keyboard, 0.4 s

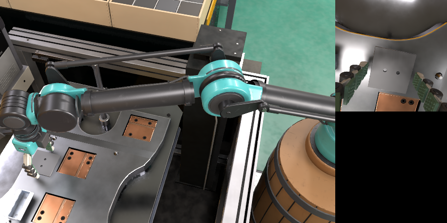R -373 937 518, -5 100 2, 27 0 96, 82. Camera 990, 0 80 60, 100 0 0

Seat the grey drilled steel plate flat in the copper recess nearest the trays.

> f4
